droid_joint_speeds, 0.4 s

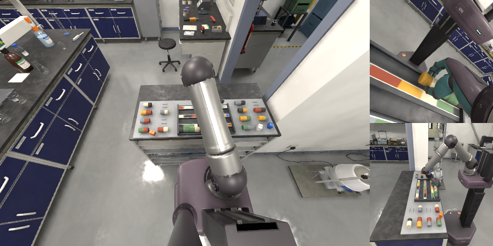R joints -21 53 -25 98 21 73 166, 403 3 64, 0 0 -100, -100 3 0, 29, tips 15 25 124, 24 69 125, 7 69 125, -10 43 56, -22 42 51. Torso joints 817. Base. Camera 10 152 796, 51 -2 -86, -4 -100 0

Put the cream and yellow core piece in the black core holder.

[-0.11, 0.11, -0.13, -0.02, 0.15, 0.00, -0.10, 0.85, 0.000, 0.000, 0.000, 0.000, 0.000, 0.000, 0.000, 0.000, 0.000, 0.000, 0.000, 0.000, 0.000, 0.000, 0.000, -0.002, 0.000, 0.000, 0.000]
